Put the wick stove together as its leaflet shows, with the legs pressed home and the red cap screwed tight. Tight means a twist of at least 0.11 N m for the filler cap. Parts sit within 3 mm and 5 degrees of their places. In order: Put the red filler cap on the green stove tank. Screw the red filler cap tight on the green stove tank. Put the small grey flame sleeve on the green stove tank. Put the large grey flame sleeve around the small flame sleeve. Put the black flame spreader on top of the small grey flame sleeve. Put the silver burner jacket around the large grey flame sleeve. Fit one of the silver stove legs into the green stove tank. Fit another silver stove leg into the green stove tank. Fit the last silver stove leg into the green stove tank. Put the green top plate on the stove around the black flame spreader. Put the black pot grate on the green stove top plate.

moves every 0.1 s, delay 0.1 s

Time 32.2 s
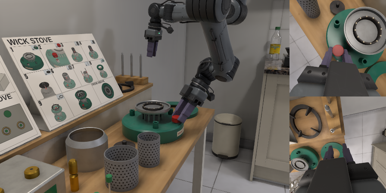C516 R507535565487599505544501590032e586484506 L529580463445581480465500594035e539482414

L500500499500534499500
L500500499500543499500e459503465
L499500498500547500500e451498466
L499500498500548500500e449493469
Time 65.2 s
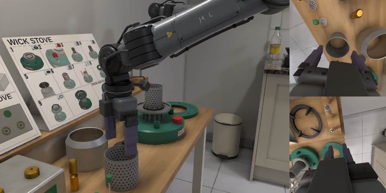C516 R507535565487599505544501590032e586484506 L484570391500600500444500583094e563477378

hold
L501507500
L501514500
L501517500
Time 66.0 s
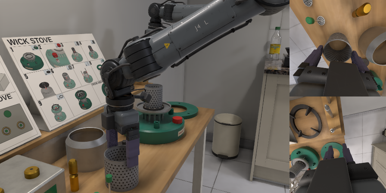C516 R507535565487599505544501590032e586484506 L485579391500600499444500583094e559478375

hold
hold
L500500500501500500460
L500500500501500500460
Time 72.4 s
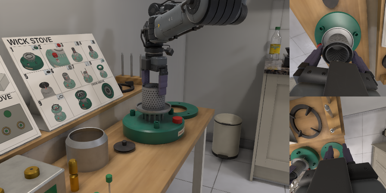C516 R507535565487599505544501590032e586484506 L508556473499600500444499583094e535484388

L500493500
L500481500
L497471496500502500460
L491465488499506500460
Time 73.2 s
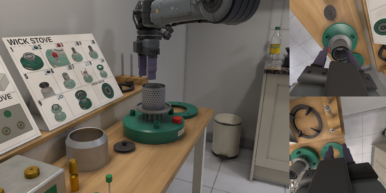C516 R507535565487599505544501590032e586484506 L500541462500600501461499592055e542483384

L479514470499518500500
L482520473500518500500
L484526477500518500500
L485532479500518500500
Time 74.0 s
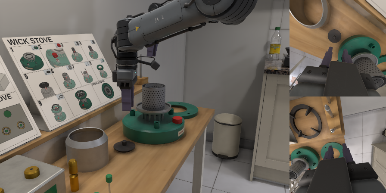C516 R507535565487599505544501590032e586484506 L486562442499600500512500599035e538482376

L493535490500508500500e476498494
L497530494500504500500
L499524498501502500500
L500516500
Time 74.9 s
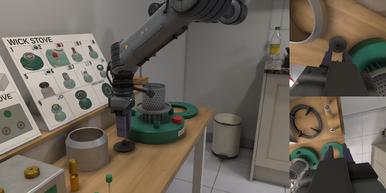C516 R507535565487599505544501590032e586484506 L482583437500600501527499596035e526481374

hold
L500507501
L500514502
L500517502
L499517501
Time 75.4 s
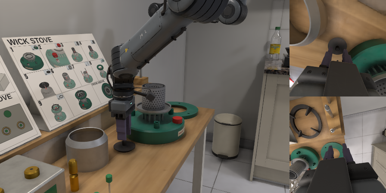C516 R507535565487599505544501590032e586484506 L482586437500600501527499596035e525482376

L500515500
L500512500
L500506500
hold
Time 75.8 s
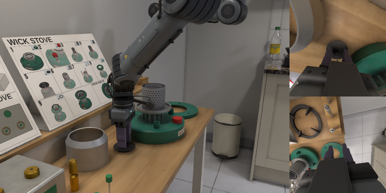C516 R507535565487599505544501590032e586484506 L482592437500600501527499596035e522482380

hold
L500500499499500500465
hold
hold
hold
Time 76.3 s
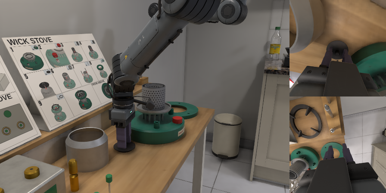C516 R507535565487599505544501590032e586484506 L482593437500600500527500596035e522482380

hold
hold
L500499500
L501489501
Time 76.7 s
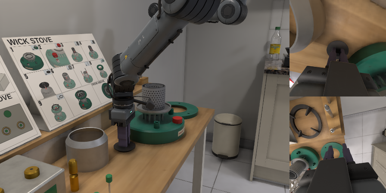C516 R507535565487599505544501590032e586484506 L482593437500600500527500596014e522482380

L501479501
L500478500
L500481500
L500489500
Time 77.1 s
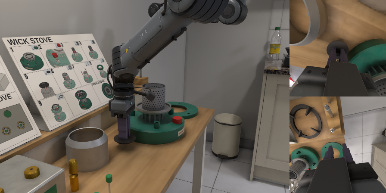C516 R507535565487599505544501590032e586484506 L482585437500600500527500596014e525482376

L500497500
hold
hold
hold
L503489504
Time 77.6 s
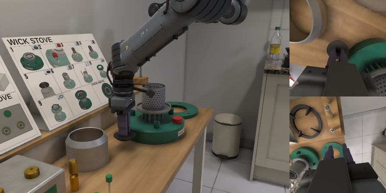C516 R507535565487599505544501590032e586484506 L482583437500600500527500596014e526482375

L506477509
L510468514
L512461518
L513456519
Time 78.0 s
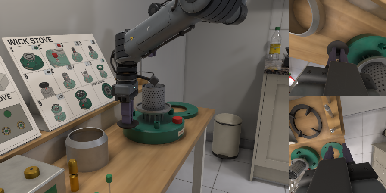C516 R507535565487599505544501590032e586484506 L485574441500600500527500596014e530482375

L513455519
L513455519
L513455520500500500500
L515456522
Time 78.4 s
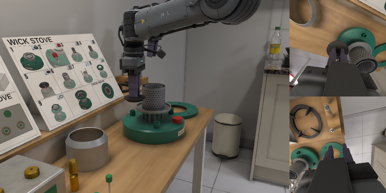C516 R507535565487599505544501590032e586484506 L492551450499600500527500596014e541483380

L516458525e518501526
L521466531e509501525
L524477535
L524491533
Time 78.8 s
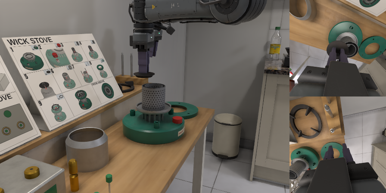C516 R507534565487599505544501590032e586484506 L500535463499600500527500596014e549483390

L520504528
L513515518
L506520508
L502518502
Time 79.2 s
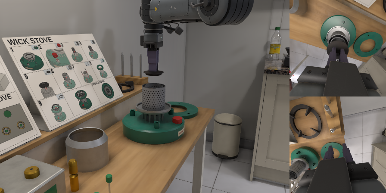C516 R507535565487599506544501590032e586484506 L507538473499600500527500596014e543484393

L500512500
L500506500
hold
hold
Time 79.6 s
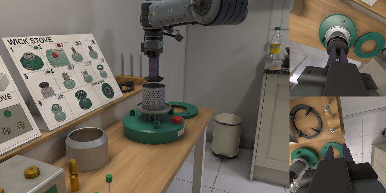C516 R507535565487599505544501590032e586484506 L508542473499600500527500596014e540484392

hold
L499505500
L499510500
L499511500
L500510500
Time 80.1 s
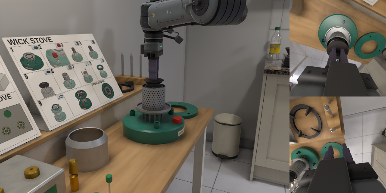C516 R507535565487599505544501590032e586484506 L507545473499600500527500596014e538484391

L500509500
L500508500
L500505500
hold
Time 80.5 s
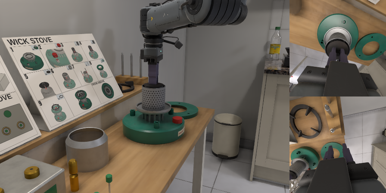C516 R507535565487599505544501590032e586484506 L507549473499600500527500596014e535484390

hold
L501501500500500500516
hold
hold
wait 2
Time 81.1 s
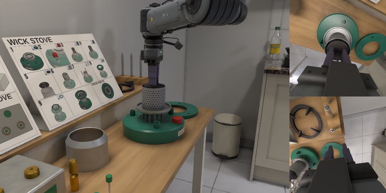C516 R507535565487599505544501590032e586484506 L508549473499600500527500596030e535484390

hold
L500494500
L500484500
L496475496500500500530
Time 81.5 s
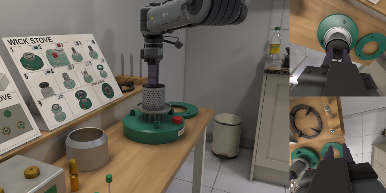C516 R507535565487599505544501590032e586484506 L508547473499600500527500596030e536484390

L487470487
L478475476
L471489468
L468500464e514498501
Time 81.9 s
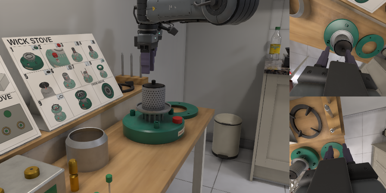C516 R508535565487599505544501590032e586484506 L501536466500600501527499596059e545484391

L467505464e510498502
L467510465
L468514465
L468517465
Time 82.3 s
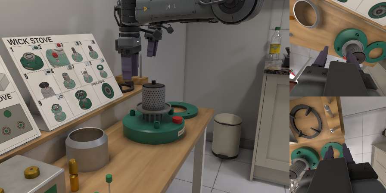C516 R507535565487599505544501590032e586484506 L486539450500600501527500596060e550483391

L468517465
L468517465
L469517466
L469517466500500500500
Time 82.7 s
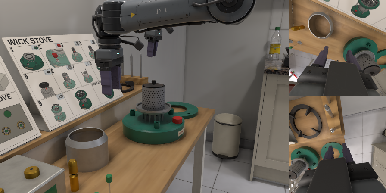C516 R507535565487599505544501590032e586484506 L473546436500600500527500596060e546483390

L469517465
L472520469
L479523476
L486525484
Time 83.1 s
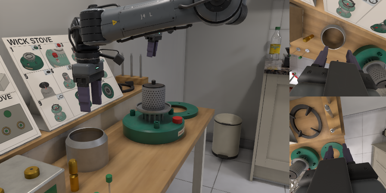C516 R507535565487599505544501590032e586484506 L459556420500600501527499596060e537484388

L493525492
L498521497
L500515500
L500508500
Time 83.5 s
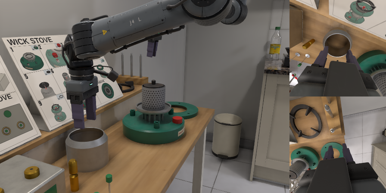C516 R507535565487599505544501590032e586484506 L456566417500600500527500596060e530483382

hold
L500501500
hold
hold
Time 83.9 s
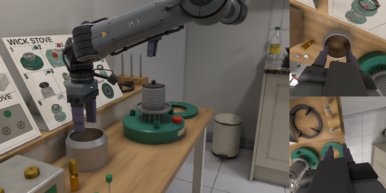C516 R507535565487599505544501590032e586484506 L456568417500600500527500596060e529483381

L500506500
L501512500
L501512500
L501510499
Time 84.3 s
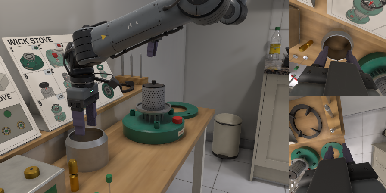C516 R507535565487599505544501590032e586484506 L456571417500600500527500596060e528483380

L500509500
L501508500500500500534
L500505500e496499496
hold
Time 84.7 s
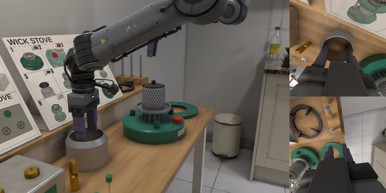C516 R507535565487599505544501590032e586484506 L457575417500600500527500596060e527482379

hold
hold
hold
hold
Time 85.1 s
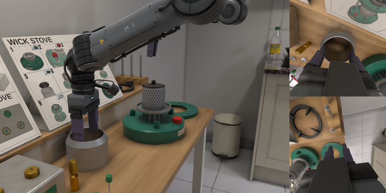C516 R507535565487599505544501590032e586484506 L456575417500600500527500596079e526482378

hold
hold
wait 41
L500498500
L500489500
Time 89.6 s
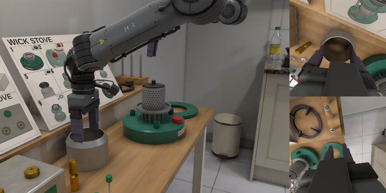C516 R507535565487599505544501590032e586484506 L456575417500600500527500596083e526482378

L500479500
L500477500
L500481500
L499489500
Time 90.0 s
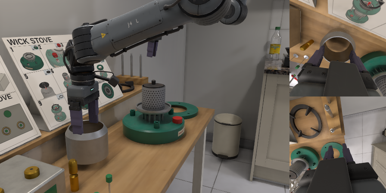C516 R507535565487599505544501590032e586484506 L456569417500600500527500596083e529483380

hold
hold
hold
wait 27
L506491507
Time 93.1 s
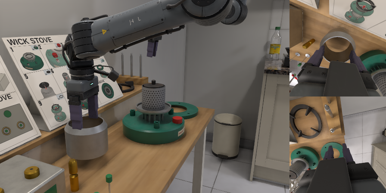C516 R507535565487599505544501590032e586484506 L456565417500600500527500596083e530483381

L513482514
L519475521
L522470525
L524468528
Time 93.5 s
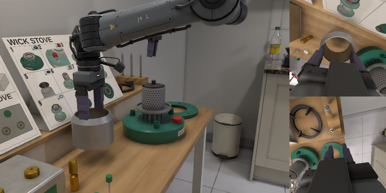C516 R507535565487599505544501590032e586484506 L460560421500600500527500596083e536484384

L526467529
L526466529
L526466529
L525467529
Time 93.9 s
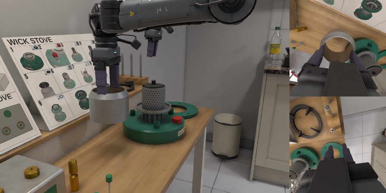C516 R508535565487599505544501590032e586484506 L473543435500600500527500596083e548483393

L525467529
L526466529
L526467529
L527470530e504499501
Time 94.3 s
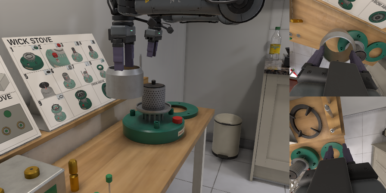C516 R507535565487599505544501590032e586484506 L485528448500600500527500596083e555482399

L528474532e497501495
L531486534e494502497
L532499536e492502499
L527512530e489502498
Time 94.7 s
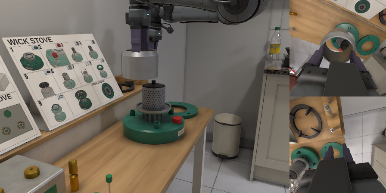C516 R507535565487599505544501590032e586484506 L496518460500600500527500596083e555482398

L520520522e488503496
L512525514e487503494
L506528508
L502530503
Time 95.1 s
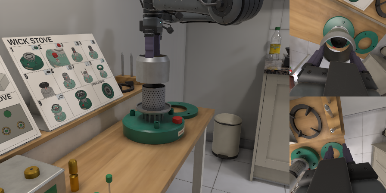C516 R508535565487599505544501590032e586484506 L507525472499600500527500596083e549483397

L500530500
L500528499
L500525500
L500518500
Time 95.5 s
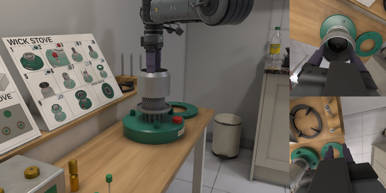C516 R507535565487599505544501590032e586484506 L508539473500600500527500596083e542484392

L499511500
L499505500
L500501500
hold
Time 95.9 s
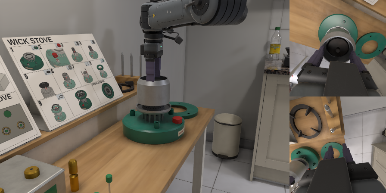C516 R507535565487599505544501590032e586484506 L508544473500600500527500596083e538484391

hold
hold
L501504500
L501509500
L500509500
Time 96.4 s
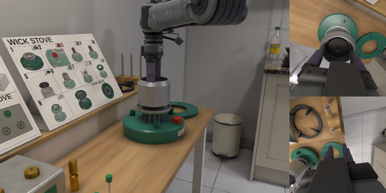C516 R507535565487599505544501590032e586484506 L508546473500600500527500596083e538484391

L499508500
L500507500
L500507500
hold
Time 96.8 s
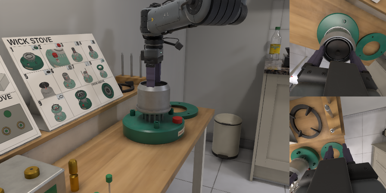C516 R507535565487599505544501590032e586484506 L508549473500600500527500596083e535484390

L500501500
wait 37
L500500500500500500490
L500500500500500500490
L500500500500500500490
